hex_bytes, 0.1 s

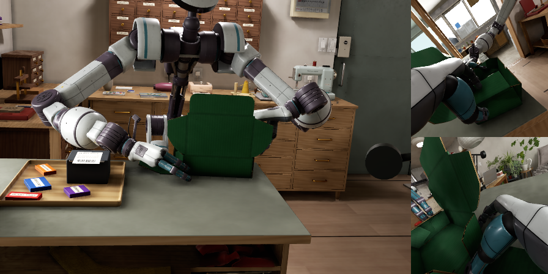R -55 483 1479, 82 51 26, 38 -13 -92, 119, tips 24 -40 139, 30 87 153, 6 138 150. L 178 405 1537, -32 95 -2, 95 32 4, 53, tips 21 -22 153, 29 -94 154, 5 -96 155. Base. Camera 1361, 1 24 97, 100 -6 0

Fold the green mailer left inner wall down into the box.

8008008008008008000008017FA7F27F98447FC8008008008097FD8038008008008EB80080080080080080080D8117F3800800800
